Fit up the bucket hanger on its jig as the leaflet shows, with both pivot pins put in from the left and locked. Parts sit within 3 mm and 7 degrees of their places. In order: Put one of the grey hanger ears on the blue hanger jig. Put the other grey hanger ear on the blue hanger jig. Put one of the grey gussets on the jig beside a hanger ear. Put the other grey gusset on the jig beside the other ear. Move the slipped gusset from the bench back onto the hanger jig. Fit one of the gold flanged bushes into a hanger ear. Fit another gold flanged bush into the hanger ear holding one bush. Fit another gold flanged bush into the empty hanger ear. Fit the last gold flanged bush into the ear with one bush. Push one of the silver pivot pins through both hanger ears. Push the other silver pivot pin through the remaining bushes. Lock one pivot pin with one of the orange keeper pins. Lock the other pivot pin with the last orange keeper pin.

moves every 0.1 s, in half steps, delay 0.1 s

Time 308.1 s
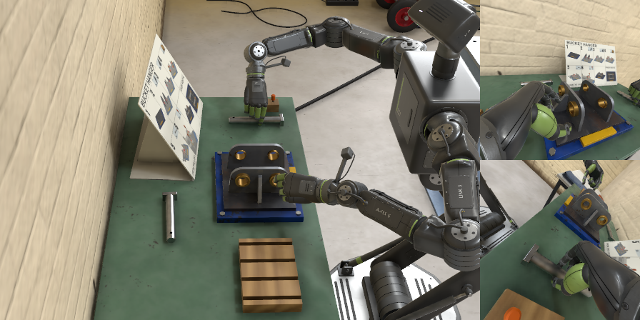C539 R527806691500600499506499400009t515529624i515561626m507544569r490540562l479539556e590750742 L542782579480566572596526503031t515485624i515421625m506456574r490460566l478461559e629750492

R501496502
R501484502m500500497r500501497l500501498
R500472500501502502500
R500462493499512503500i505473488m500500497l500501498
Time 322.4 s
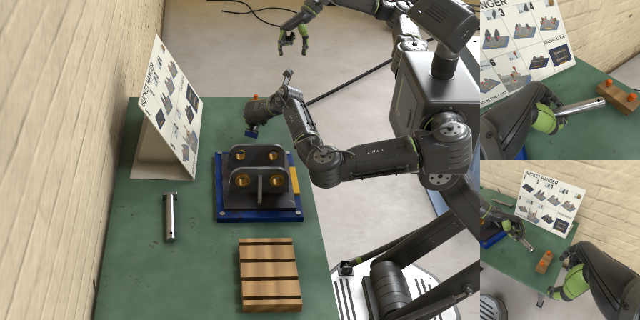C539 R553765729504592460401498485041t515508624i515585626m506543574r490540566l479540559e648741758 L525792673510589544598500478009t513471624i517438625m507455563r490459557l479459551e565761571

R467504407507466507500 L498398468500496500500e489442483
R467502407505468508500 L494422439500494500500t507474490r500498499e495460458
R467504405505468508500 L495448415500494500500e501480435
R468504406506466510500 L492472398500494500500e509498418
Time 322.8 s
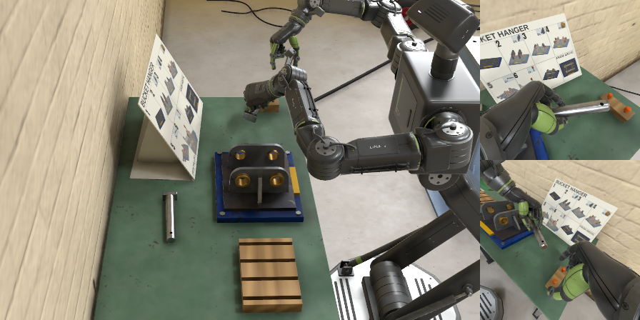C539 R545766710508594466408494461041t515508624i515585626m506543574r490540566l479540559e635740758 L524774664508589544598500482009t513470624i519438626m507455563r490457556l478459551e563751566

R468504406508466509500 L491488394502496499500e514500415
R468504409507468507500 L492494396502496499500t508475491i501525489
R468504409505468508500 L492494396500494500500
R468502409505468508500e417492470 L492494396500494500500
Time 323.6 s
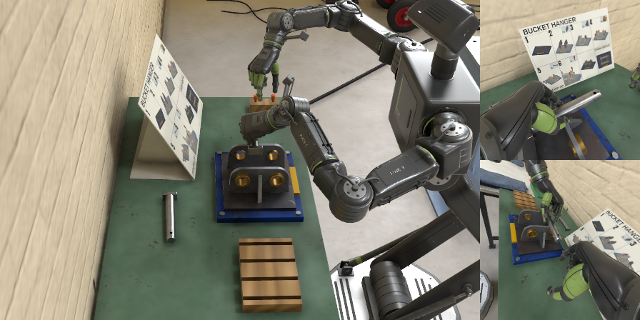C539 R530769670510598481440491420041t515508624i515585626m506543574r490540566l479540559e598738747 L519772618504589545600501490009t519471624i515438625m507455563r490457556l478459551e574752529

R469504408505466508500e419496433 L492494396500496500500
R469504408506466510500 L491492397500496500500t501474490
R469504408506468510500 L490492395500494500500
R470504410505468508500 L492494396500494500500
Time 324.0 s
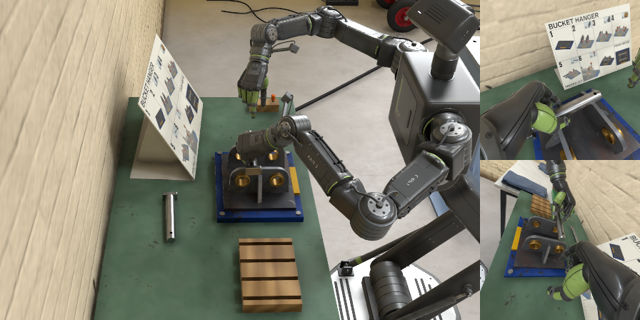C539 R522771650508599489463493407041t515508624i515585626m506543574r490540566l479540559e580737733 L516772596502589545600501494009t518471624i515438625m507455563r490457556l478459551e585752515

R470504410505468508500 L492494396500494500500
R470504410508468509500 L492496398500494500500
R469506411508468509500e453494390 L492498398500494500500
R472504420505470508500e460492393 L493512407500494500500e543494470
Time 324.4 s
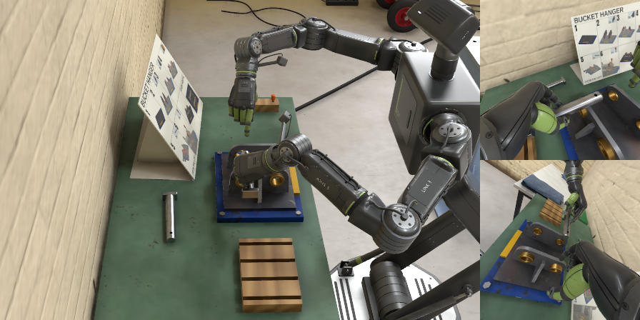C539 R515772630504600496488497401041t515508624i515585626m506543574r490540566l479540559e566737712 L514773573500589545600501498009t517471624i515438625m507455563r490457556l478459551e596752505

R481502436504476507500e475498409 L495538422500494500500
R488500460502484506500e486498438 L499552451499494503500
R496502486 L503560482
L503540501
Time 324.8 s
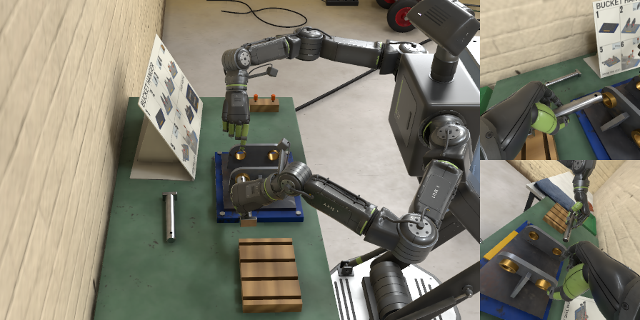C539 R510774618501600500504500400041t515508624i515585626m506543574r490540566l479540559e560736693 L512783558498589546600501502009t517471624i515438625m507455563r490457556l478459551e604753500

L503514505
R504498502500500500500
hold
L502492499
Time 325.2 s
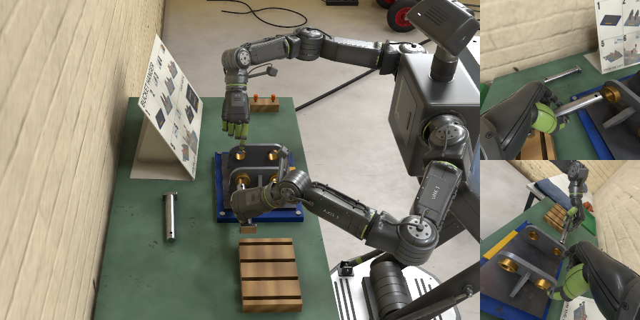C539 R510773618500600499504499400041t515508624i515585626m506543574r490540566l479540559e560736692 L512788558498589545600501503009t517471624i515438625m507455563r490457556l478459551e605755500

hold
hold
Lt502474491
hold
hold
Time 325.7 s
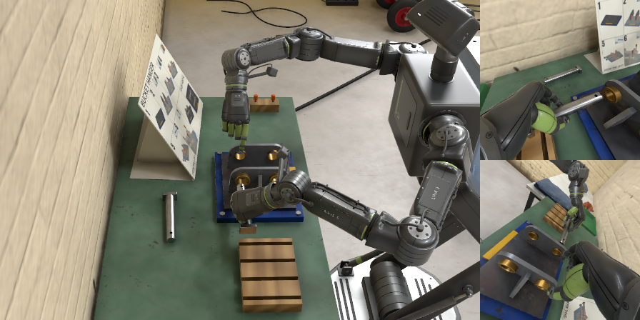C539 R510773618500600499504499400041t515508624i515585626m506543574r490540566l479540559e560736692 L512787558498589545600501503009t517471624i515438625m507455563r490457556l478459551e605755500

L502492503
R503496505 L503492505
L503492505
hold
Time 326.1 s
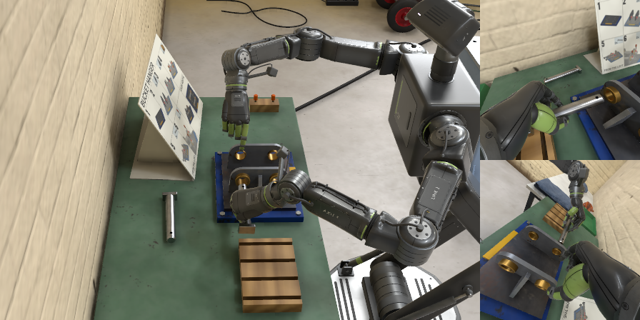C539 R510773618501600499504499400041t515508624i515585626m506543574r490540566l479540559e560736692 L512787558498589545600501503009t516471625i515438625m507455563r490457556l478459551e605755500

hold
hold
R503506505 L502494503502500499500
R503514505 L502494503505500497500
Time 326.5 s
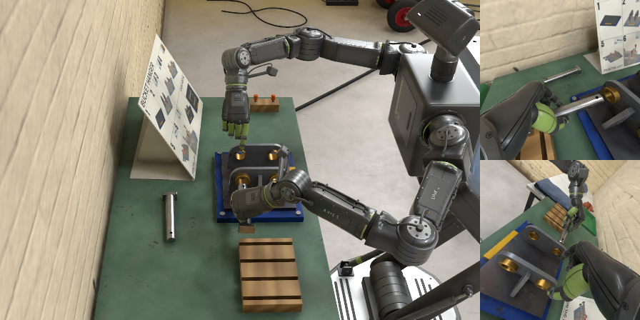C539 R510773618500600499504499400041t515508624i515585626m506543574r490540566l479540559e560736692 L512787559498589545600501503009t516471625i515438625m507455563r490457556l478459551e605755500

R503522505 L503496505507500496500
R503526505500498500500 L503498505509500496500
R505526504 L504500507513502494500
R504520502 L504500507513502494500
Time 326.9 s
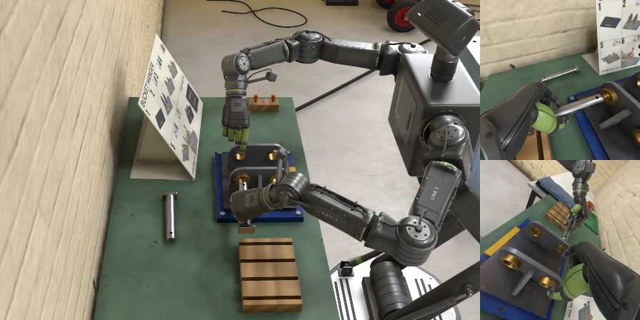C539 R510779619501600500505500400041t515508624i515585626m506543574r490540566l479540559e560739693 L513788560501586551600498502009t516471625i515438625m507455563r490457556l478459551e605756500

R503512498 L503498505509500496500
R504508495 L505496504
R504502495 L504494502502500499500
R504498495
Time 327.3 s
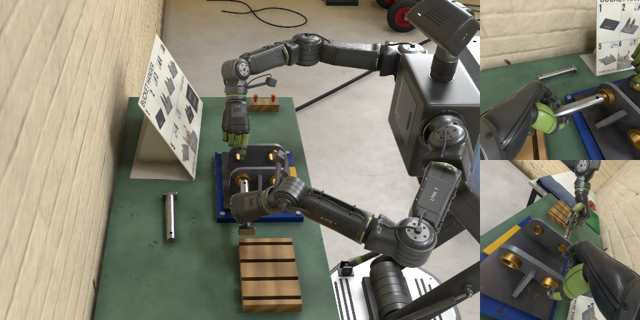C539 R510782618501600500505500400041t515508624i515585626m506543574r490540566l479540559e560741693 L513789561504583556600495501009t515471625i515438625m507455563r490457556l478459551e605757500

hold
hold
hold
L502494503502500499500
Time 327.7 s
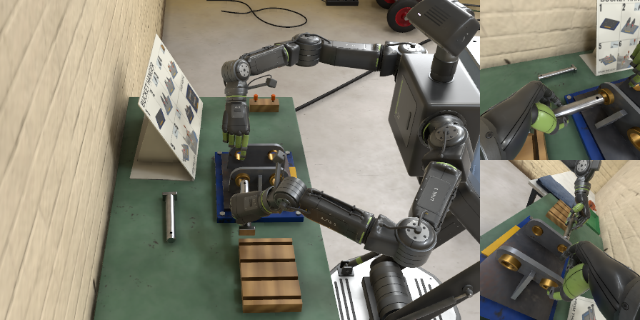C539 R510782617501600500505500400041t515508624i515585626m506543574r490540566l479540559e560741692 L513789561504583556600494501009t515471625i515438625m507455563r490457556l478459551e605757500

L500494504502500496500
L500494507503500493500
L500492512
L501492513
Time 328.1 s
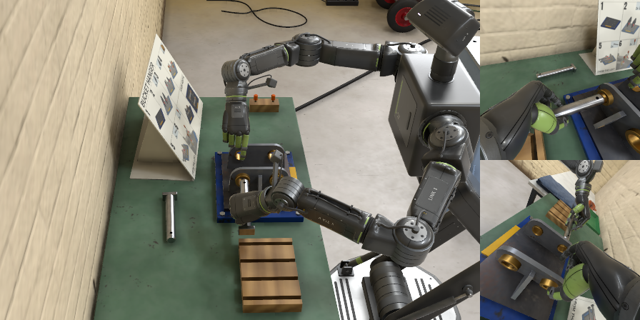C539 R510782617501600500505500400041t515508624i515585626m506543574r490540566l479540559e560741692 L513789562507581558600491501009t515471625i515438625m507455563r490457556l478459551e604757501

L503492512
L503492512
L501492513
L501494513t505474490
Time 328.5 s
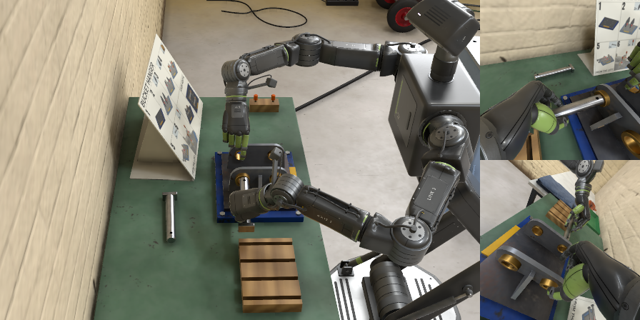C539 R510782617501600500505500400041t515508624i515585626m506543574r490540566l479540559e560741692 L513789564507582558600491501009t515471625i515438625m507455563r490457556l478459551e603757502

L501494513
L501494513
L501492513
L503492515
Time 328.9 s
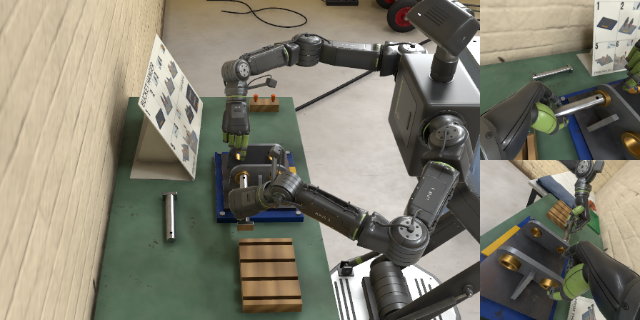C539 R510782617501600500505500400041t515508624i515585626m506543574r490540566l479540559e560741692 L512789566507582557600491501009t514470624i515437625m507455563r490457556l478459551e602758502

L504492502500500500500
hold
hold
hold
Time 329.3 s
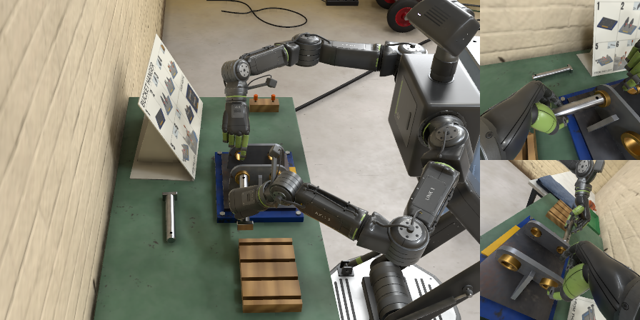C539 R510782617501600500505500400041t515508624i515585626m506543574r490540566l479540559e560741692 L512789566507582557600491502009t515470624i515437625m507455563r490457556l478459551e602758502

hold
Lt507475491
hold
L503494501
L505494497501502502500
L503494491
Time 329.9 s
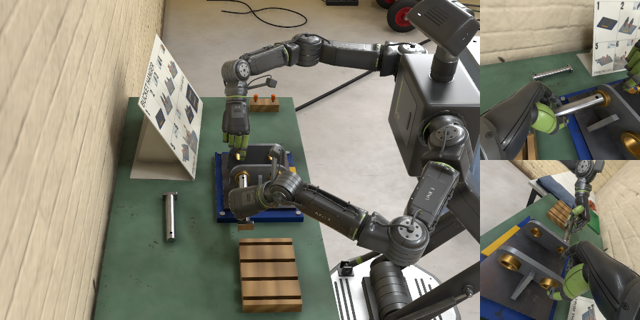C539 R510782617501600500505500400041t515508624i515585626m506543574r490540566l479540559e560741692 L512789566507582557600491501009t516470624i515437625m507455563r490457556l478459551e602758502

L502494484
L503492482
L504494483
L503494486
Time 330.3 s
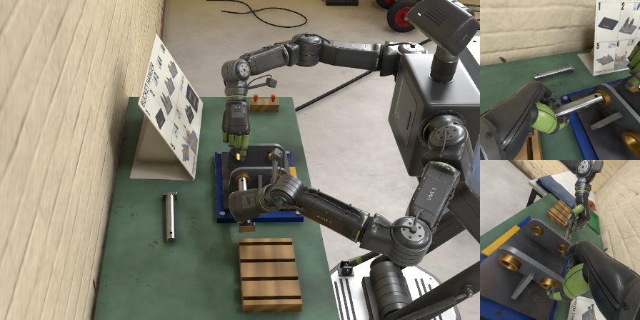C539 R510782617501600500505500400041t515508624i515585626m506543574r490540566l479540559e560741692 L513789563507581558600491501009t517470624i515437625m507455563r490457556l478459551e603758502

L504494488t503475491
hold
L503494498
hold
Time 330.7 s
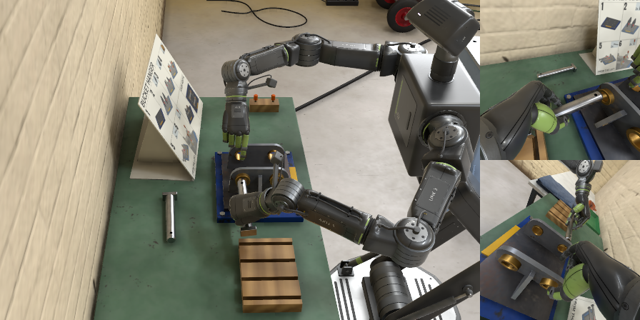C539 R510782617501600500505500400041t515508624i515585626m506543574r490540566l479540559e560741692 L513789560507581558600491501009t517470624i515437625m507455563r490457556l478459551e604757501

hold
hold
L504492502498502501500
L505492504498504504500
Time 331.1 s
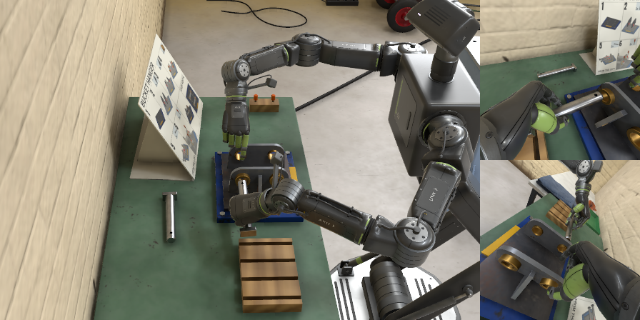C539 R510782617501600500505500400041t515508624i515585626m506543574r490540566l479540559e560741692 L513789560507581558600491501009t517470624i515437625m507455563r490457556l478459551e604757501

L505492504496504505500
hold
hold
Lt502475491
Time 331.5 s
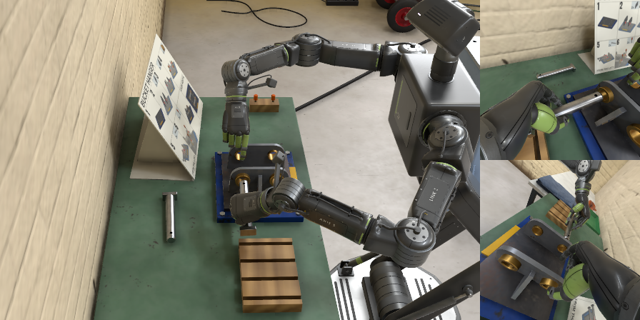C539 R510782617501600500505500400041t515508624i515585626m506543574r490540566l479540559e560741692 L513789560506583556600493498009t517470624i515437625m507455563r490457556l478459551e605757501

hold
hold
hold
L504494502
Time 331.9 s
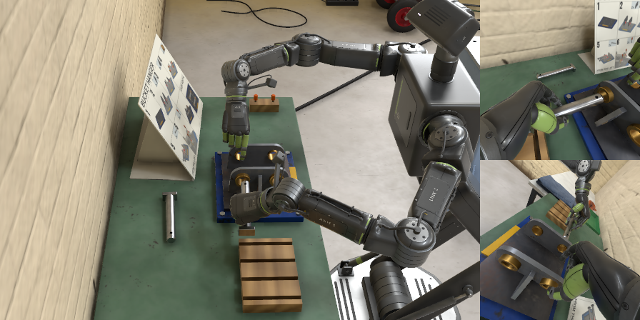C539 R510782617501600500505500400041t515508624i515585626m506543574r490540566l479540559e560741692 L513789560506583556600493498009t516470624i515437625m507455563r490457556l478459551e605757501

L504492507
L505492508500502500500
L504492509
L502492511
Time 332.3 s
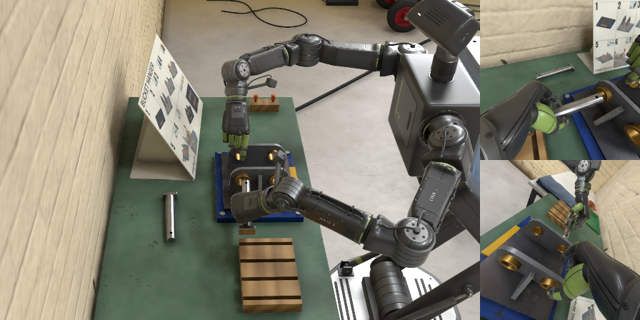C539 R510782617501600500505500400041t515508624i515585626m506543574r490540566l479540559e560741692 L514789561507583556600493498009t516470624i515437625m507455563r490457556l478459551e604757501

L501492513
L503494512
L502494511
L502492511
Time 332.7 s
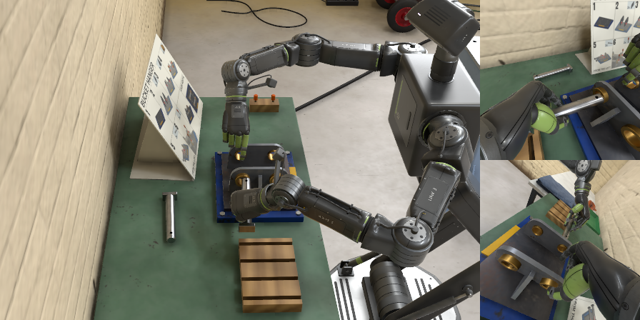C539 R510782617501600500505500400041t515508624i515585626m506543574r490540566l479540559e560741692 L514789564507583556600493498009t515470624i515437625m507455563r490457556l478459551e604758501

L501492513
L503494515
L503494512
L503492512
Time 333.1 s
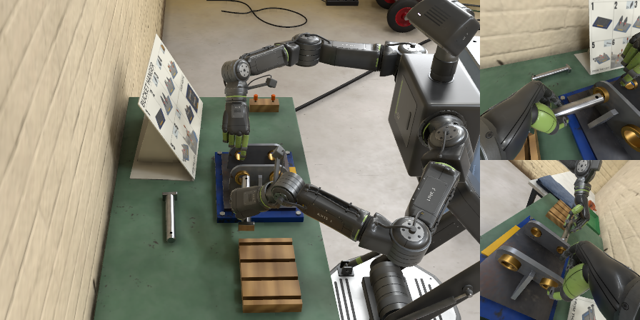C539 R510782617501600500505500400041t515508624i515585626m506543574r490540566l479540559e560741692 L514789566507583555600493498009t515470624i515437625m507455563r490457556l478459551e603758502

L504492517
L504492502500500500500t506475491
hold
hold
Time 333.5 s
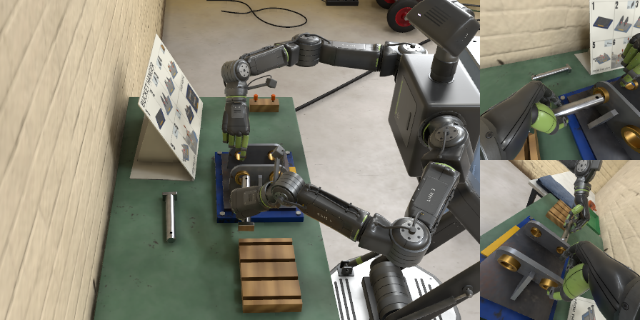C539 R510782617501600500505500400041t515508624i515585626m506543574r490540566l479540559e560741692 L514789565507583556600493498009t515470624i515437625m507455563r490457556l478459551e602758502

hold
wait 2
L504494500
L504494495
L502494489
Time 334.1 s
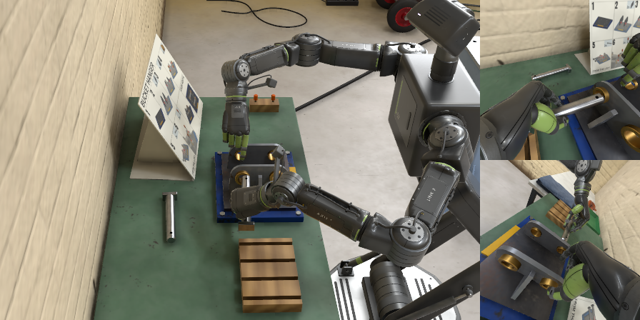C539 R510782617501600500505500400041t515508624i515585626m506543574r490540566l479540559e560741692 L514789565507583556600493498009t515470624i515437625m507455563r490457556l478459551e603758502

L502492484
L503492482
L502492484
L503494486
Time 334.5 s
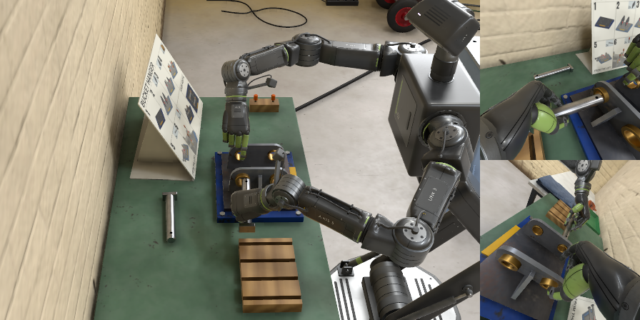C539 R510782617501600500505500400041t515508624i515585626m506543574r490540566l479540559e560741692 L514789562507583556600493498009t516470624i515437625m507455563r490457556l478459551e604758501

L502494492
L502492496
hold
hold
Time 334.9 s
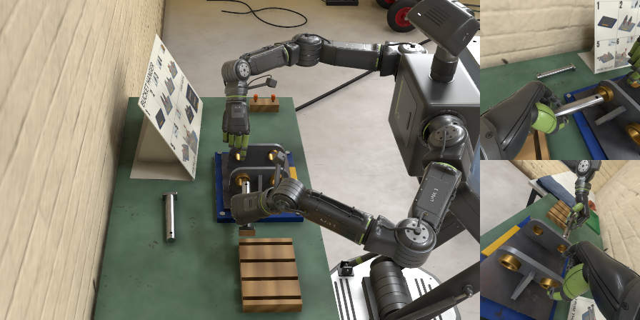C539 R510782617501600500505500400041t515508624i515585626m506543574r490540566l479540559e560741692 L514789560507583556600493498009t516470624i515437625m507455563r490457556l478459551e605758501

hold
hold
L499492503503500501500
L497492502
